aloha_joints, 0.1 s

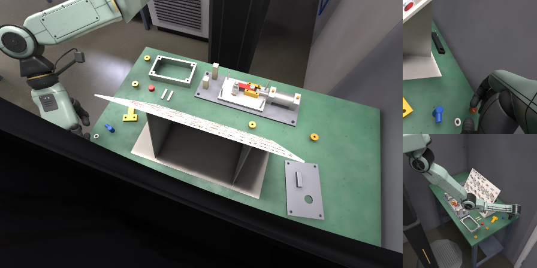R joints 39 35 53 38 -78 -79, 643 -286 871, 2 2 -100, 82 57 3, 12, tips 22 34 128, 23 78 130, 8 52 89, -13 49 80. Torso joints 750. Base. Camera 756 136 1405, -37 -14 -92, -33 94 -1
[0.677, 0.603, 0.919, 0.662, -1.357, -1.375, 0.10, 0.022, 0.034, 0.128, 0.023, 0.078, 0.130, 0.008, 0.052, 0.089, -0.013, 0.049, 0.080, 0.750, 0.000, 0.000, 0.000]

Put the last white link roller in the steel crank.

[0.677, 0.610, 0.886, 0.665, -1.336, -1.392, 0.11, 0.022, 0.034, 0.128, 0.023, 0.077, 0.130, 0.008, 0.052, 0.089, -0.013, 0.049, 0.079, 0.750, 0.000, 0.000, 0.000]
